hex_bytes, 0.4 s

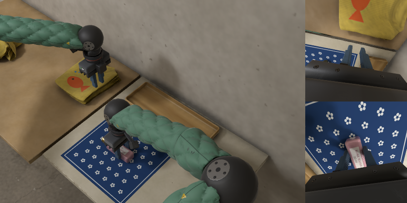R -117 1130 775, 0 100 0, -67 0 -75, 38. L -218 1045 1032, 0 100 -1, 67 0 75, 22. Camera 1156, -1 75 67, 100 1 0

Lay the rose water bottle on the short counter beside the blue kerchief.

8037F58018008007FF86E8087FB7F78008007FFCC6
